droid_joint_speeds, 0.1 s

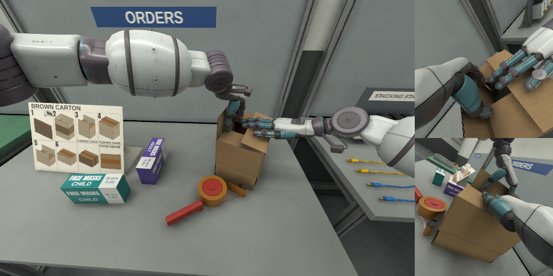R joints 97 71 -73 109 113 -34 -39, 715 -236 156, 20 32 -92, 49 79 38, 35, tips 72 128 91, 37 177 119, 6 190 126. L joints 134 24 -104 97 73 -53 51, 792 -106 220, 1 -1 -100, -85 52 -2, 77, tips 22 -9 153, 30 -107 154, 6 -107 154. Torso joints 385. Base. Head 0 38. Camera 238 0 568, 79 0 -61, 0 -100 0

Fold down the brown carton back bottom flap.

[-0.01, 0.04, 0.02, 0.02, 0.03, -0.02, -0.02, 0.72, 0.000, 0.000, 0.000, 0.000, 0.000, 0.000, 0.000, 0.000, 0.000, 0.01, -0.03, 0.00, -0.03, 0.03, -0.06, 0.04, 0.35, 0.000, 0.000, 0.000, 0.000, 0.000, 0.000, 0.000, 0.000, 0.000, 0.000, 0.000, 0.000, 0.00, 0.00, 0.00]
